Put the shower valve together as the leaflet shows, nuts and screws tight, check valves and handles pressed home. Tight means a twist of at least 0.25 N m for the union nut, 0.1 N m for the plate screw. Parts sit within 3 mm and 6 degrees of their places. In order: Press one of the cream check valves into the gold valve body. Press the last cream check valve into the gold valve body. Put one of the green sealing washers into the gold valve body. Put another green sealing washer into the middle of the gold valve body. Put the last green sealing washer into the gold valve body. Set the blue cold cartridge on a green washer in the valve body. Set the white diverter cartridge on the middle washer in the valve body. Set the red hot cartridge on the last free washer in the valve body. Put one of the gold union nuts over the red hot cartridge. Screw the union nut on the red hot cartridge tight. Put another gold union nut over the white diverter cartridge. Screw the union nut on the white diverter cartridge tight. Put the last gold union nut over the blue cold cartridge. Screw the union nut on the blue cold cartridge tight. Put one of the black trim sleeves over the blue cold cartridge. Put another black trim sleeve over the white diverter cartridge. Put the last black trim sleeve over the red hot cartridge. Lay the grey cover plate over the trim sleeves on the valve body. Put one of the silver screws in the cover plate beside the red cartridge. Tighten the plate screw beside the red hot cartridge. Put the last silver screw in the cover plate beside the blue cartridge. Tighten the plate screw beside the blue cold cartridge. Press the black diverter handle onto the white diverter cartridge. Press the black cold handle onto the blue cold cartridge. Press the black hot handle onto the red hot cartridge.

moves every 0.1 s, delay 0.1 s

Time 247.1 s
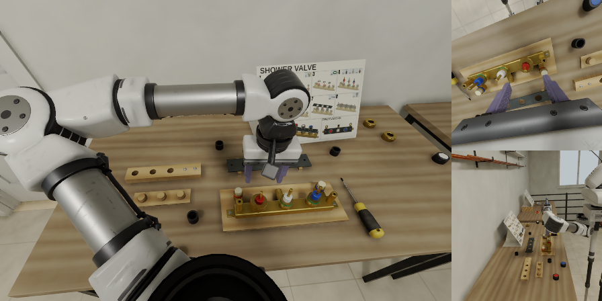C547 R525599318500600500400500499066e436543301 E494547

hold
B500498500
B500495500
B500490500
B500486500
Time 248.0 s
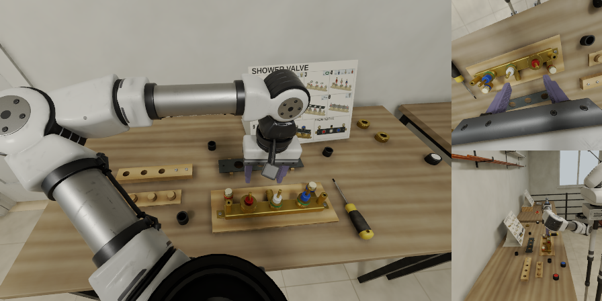C547 R523602319500600500400500500066e435546303 E494547

R500500500 B500468500
B500465500
B500461500
B499459500
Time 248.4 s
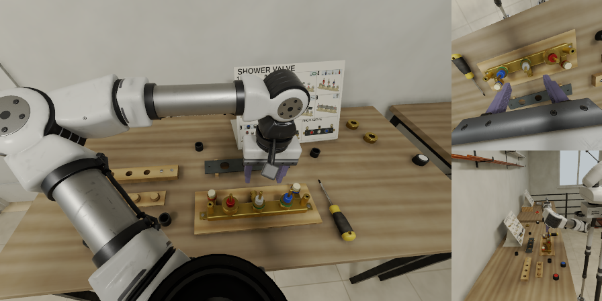C547 R524601317500600500400500500066e433545300 E494547

B499457500
B499456500
B500454500
B500453501
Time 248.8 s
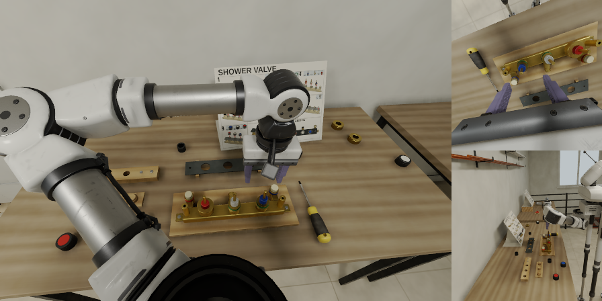C547 R524601322500600500400500500066e433544305 E494547

B500452501
B499452500
B499452500
B499453500
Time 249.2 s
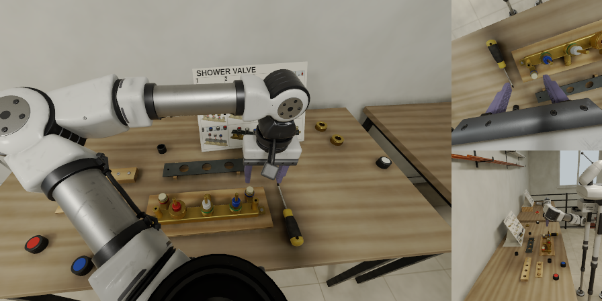C546 R525600319500600500400500502066e433544304 E494547

B500453500
B500454500
B500456500
B499458500
